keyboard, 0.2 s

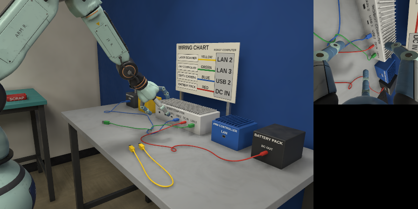R 21 259 993, 54 73 43, 84 -45 -29, 104, tips 0 -63 147, 51 29 147, -51 29 147. Base. Camera 381, 0 24 97, 100 0 0

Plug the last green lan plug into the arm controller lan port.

> a21 r1 w9 k4 q8 j2 x19 thumb 0 6 0 index -6 -3 0 middle 6 -3 0
